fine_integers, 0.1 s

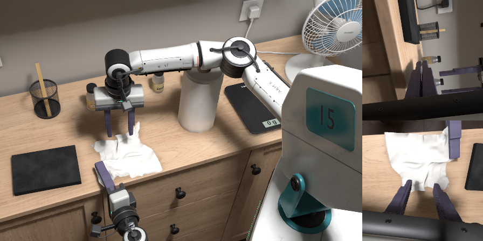R 584 -223 918, -1 1 -100, 83 55 -1, 50. L 593 -117 865, 76 -65 -5, 4 -3 100, 2. Camera 176 516 1962, 19 -62 -76, -92 -39 9
58448,-22292,91751,-14796,-27588,-2,4963,59266,-11652,86482,15077,7025,6625,188

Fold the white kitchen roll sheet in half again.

59790,-22267,91951,-12381,-28879,-54,4963,59260,-11648,86481,15073,7016,6619,0
